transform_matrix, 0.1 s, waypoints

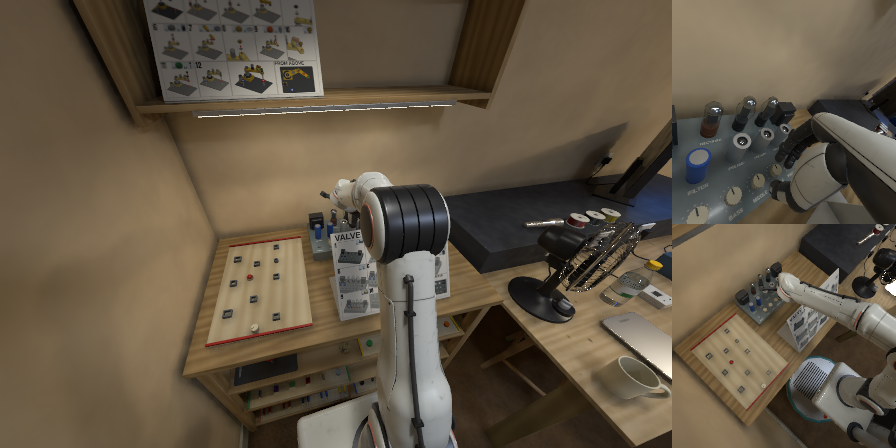R 718 -166 937, 6 -1 -100, 55 -84 4, 30, tips 21 41 177, 33 92 178, 9 92 178, -14 58 93, -30 56 85. Base. Camera 26 132 1545, 77 -21 -61, -27 -96 0
matrix: 0.834 0.548 0.057 0.718 0.549 -0.836 -0.006 -0.166 0.044 0.036 -0.998 0.937; gripper: 0.030; thumb: 0.021 0.041 0.177; index: 0.033 0.092 0.178; middle: 0.009 0.092 0.178; ring: -0.014 0.058 0.093; little: -0.030 0.056 0.085
base: 0.000 0.000 0.000

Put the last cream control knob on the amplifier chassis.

matrix: 0.830 0.556 0.052 0.713 0.557 -0.830 -0.005 -0.087 0.040 0.034 -0.999 0.947; gripper: 0.031; ring: -0.014 0.057 0.094
